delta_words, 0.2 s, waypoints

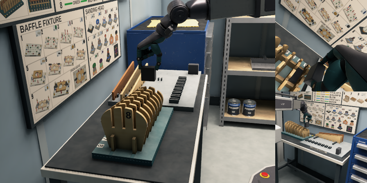R 27 315 1078, 1 100 0, -96 1 29, 26, tips 15 13 122, 16 77 123, 7 32 70, -8 29 65, -17 31 57. Base. Camera 518, -1 36 93, 100 4 0

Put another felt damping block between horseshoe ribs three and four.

R left 16 up 3 near 42 tipaway 0 close 15t500515498i501483498m500500500r500500499l500500501 B500500500
